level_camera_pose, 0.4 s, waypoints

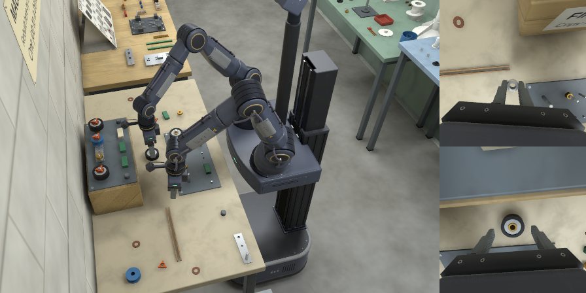R -285 1254 1221, 0 100 0, -26 0 97, 79. L -170 1221 961, -12 99 -2, -9 0 100, 23. Camera 1304, 0 71 70, 100 0 0
R429813555500600500474500597079 L458805490488599498491500600023

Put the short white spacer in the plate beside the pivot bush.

L470806517488599499491500600000
